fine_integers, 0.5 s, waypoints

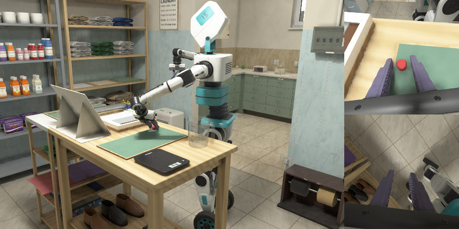R 394 -181 177, -1 0 -100, -92 -39 1, 34. L 255 487 26, -4 -71 -71, -100 5 0, 38. Base. Camera -552 1995 572, 40 -88 -26, -91 -42 1
39418,-18058,17718,26117,-17320,-66,3404,25527,48737,2602,17094,-17940,7069,3827,0,0,0

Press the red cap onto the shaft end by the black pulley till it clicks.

39404,-18064,17727,26118,-17320,-65,3404,25524,48736,2702,17102,-17949,7064,1324,0,-1,0
